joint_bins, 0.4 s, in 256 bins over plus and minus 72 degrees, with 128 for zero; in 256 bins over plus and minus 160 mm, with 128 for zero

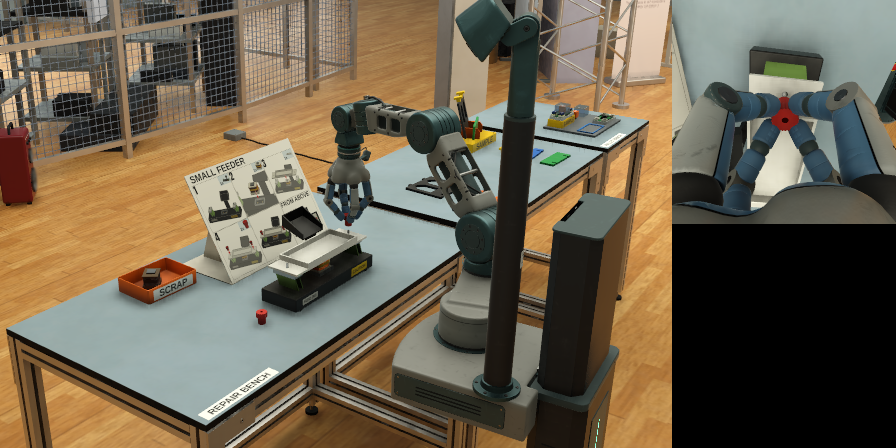R joints 78 -59 35 68 0 77 -155, 540 -312 154, 0 0 -100, -73 69 0, 19, tips 0 -18 156, 19 0 157, 0 20 157, -18 0 156. Torso joints 592. Base. Camera -512 1510 995, 47 -79 -38, -86 -51 0

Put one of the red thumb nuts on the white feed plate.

130 126 130 130 128 124 114 5 128 130 126 124 128 122 128 125 122 131 128 122 128 128 128 128
